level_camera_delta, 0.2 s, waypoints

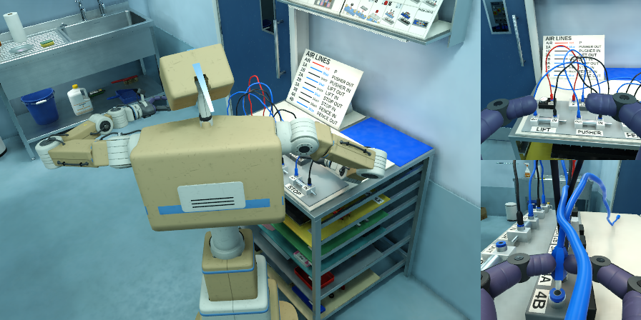R 164 1059 1538, -61 5 79, 79 1 61, 6, tips 0 -12 130, 0 10 131. L -364 779 1551, 77 9 63, 64 0 -77, 40, tips 0 29 130, 0 -28 131. Base. Camera 1157, -6 58 81, 99 10 0

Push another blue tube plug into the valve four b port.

R498509502500501499494t500512492i500480486 Lt500500501i500500500 B500500500
